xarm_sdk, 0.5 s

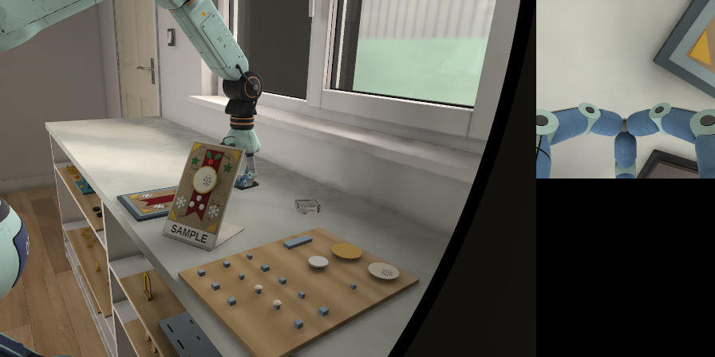R 546 72 46, 0 0 -100, -2 100 0, 6, tips 0 -12 133, 9 5 133, -9 5 132. Base. Camera 60 -741 373, 55 78 -31, 83 -56 4
arm.set_servo_cartesian([546.2, 71.6, 46.0, -179.8, 0.2, -178.8])
arm.set_gripper_position(36)
arm.move_thumb(0.0, -11.8, 133.5)
arm.move_index(9.4, 4.7, 133.2)
arm.move_middle(-9.4, 5.2, 132.4)
base.move(0.0, 0.0, 0.0)

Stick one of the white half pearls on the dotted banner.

arm.set_servo_cartesian([456.1, 145.0, 45.6, -180.1, 0.1, -178.7])
arm.set_gripper_position(0)
arm.move_thumb(0.0, -9.1, 131.8)
arm.move_index(6.2, 2.5, 130.7)
arm.move_middle(-6.7, 3.5, 130.4)
base.move(0.0, 0.1, 0.0)
